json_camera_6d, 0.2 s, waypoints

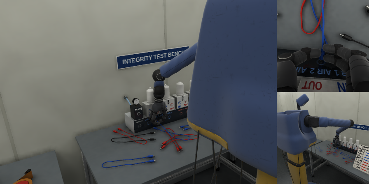R 145 225 1627, 1 92 40, -86 21 -46, 4, tips 0 -16 160, 15 9 160, -15 12 162. Base. Camera 799, -6 -94 -32
{"arm": {"position": [0.145, 0.225, 1.627], "rotation": [0.502, 0.336, -0.797, -0.865, 0.211, -0.456], "gripper": 0.004, "thumb": [0.000, -0.016, 0.160], "index": [0.015, 0.009, 0.160], "middle": [-0.015, 0.012, 0.162]}, "base": [0.000, 0.000, 0.000]}

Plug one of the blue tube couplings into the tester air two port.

{"arm": {"position": [0.143, 0.225, 1.629], "rotation": [0.502, 0.337, -0.797, -0.865, 0.211, -0.456], "gripper": 0.000, "thumb": [0.000, 0.005, 0.146], "index": [0.015, -0.006, 0.151], "middle": [-0.015, -0.007, 0.150]}, "base": [0.000, 0.000, 0.000]}
